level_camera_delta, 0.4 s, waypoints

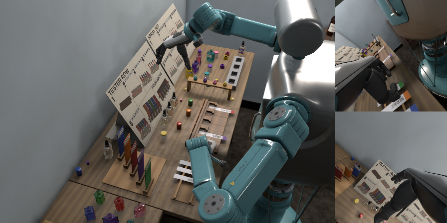R 19 651 979, 0 100 0, -93 0 36, 96, tips 15 -12 123, 21 106 124, 4 106 125. L 152 959 768, 3 100 1, -34 2 -94, 12, tips 17 -28 106, 17 -66 108, 7 -44 74. Base. Camera 1030, 0 67 74, 100 0 0

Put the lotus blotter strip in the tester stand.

L475537443499500503501t500500500i500500500m500501499
